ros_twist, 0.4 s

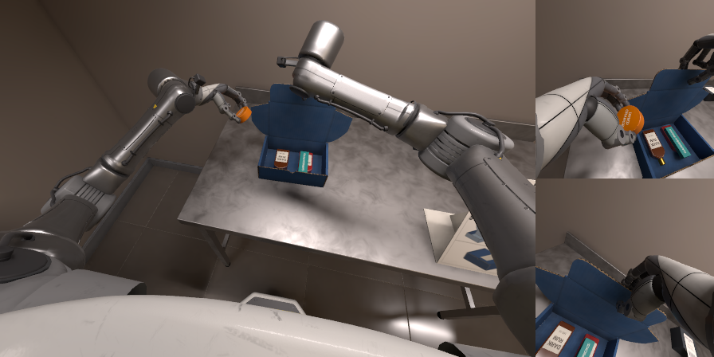R 761 -3 281, 10 0 -99, 99 0 10, 13, tips 16 36 133, 25 66 134, 7 65 134, -11 44 71. L 692 202 231, 0 -68 -73, -100 0 1, 49, tips 13 -19 134, 27 -85 135, 7 -84 135, -11 -47 60. Base. Camera 129 14 676, 57 10 -82, 17 -99 0

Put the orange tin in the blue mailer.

right_twist: {linear: {x: 0.000, y: 0.000, z: 0.000}, angular: {x: 0.00, y: 0.00, z: 0.00}}
right_gripper: {position: 0.012}
right_thumb: {thumb_x: 0.001, thumb_y: -0.002, thumb_z: 0.005}
right_index: {index_x: 0.002, index_y: -0.003, index_z: 0.004}
right_middle: {middle_x: 0.000, middle_y: -0.005, middle_z: 0.003}
right_ring: {ring_x: 0.000, ring_y: 0.002, ring_z: 0.000}
left_twist: {linear: {x: 0.000, y: 0.000, z: 0.000}, angular: {x: 0.00, y: 0.00, z: 0.00}}
left_gripper: {position: 0.034}
left_thumb: {thumb_x: 0.000, thumb_y: 0.000, thumb_z: 0.000}
left_index: {index_x: 0.000, index_y: 0.000, index_z: 0.000}
left_middle: {middle_x: 0.000, middle_y: 0.000, middle_z: 0.000}
left_ring: {ring_x: 0.000, ring_y: 0.000, ring_z: 0.000}
cmd_vel: {linear: {x: 0.000, y: 0.000}, angular: {z: 0.000}}
